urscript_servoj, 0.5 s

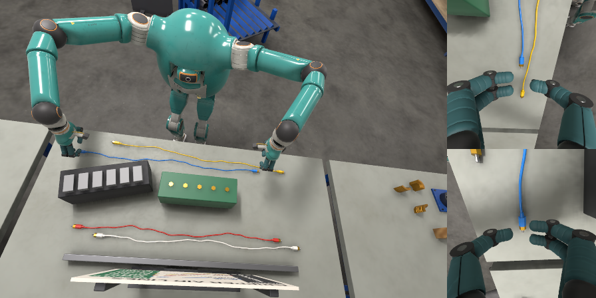R joints 116 72 -100 78 108 -77 20, 583 -340 49, 0 0 -100, 99 12 0, 23, tips 0 -21 130, 12 19 131, -12 19 131. L joints 132 93 -107 94 110 -86 31, 493 413 137, 0 0 -100, -99 -12 0, 23, tips 0 21 129, 12 -19 130, -12 -19 130. Torso joints 417. Base. Camera 899 176 924, -46 7 -88, -17 97 17
servoj([2.0318, 1.2621, -1.7512, 1.3604, 1.8936, -1.3485, 0.3440]) # right
rq_move(209) # right
set_thumb([0.000, -0.021, 0.130]) # right
set_index([0.012, 0.019, 0.131]) # right
set_middle([-0.012, 0.019, 0.131]) # right
servoj([2.3067, 1.6259, -1.8711, 1.6393, 1.9150, -1.5053, 0.5341]) # left
rq_move(209) # left
set_thumb([0.000, 0.021, 0.129]) # left
set_index([0.012, -0.019, 0.130]) # left
set_middle([-0.012, -0.019, 0.130]) # left
set_torso([0.417])
set_base([0.000, 0.000, 0.0000])

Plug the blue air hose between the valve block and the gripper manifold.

servoj([1.9602, 1.2334, -1.7521, 1.3416, 1.8724, -1.2806, 0.3395]) # right
rq_move(208) # right
servoj([2.1327, 1.5764, -1.9645, 1.6941, 1.8567, -1.2301, 0.5574]) # left
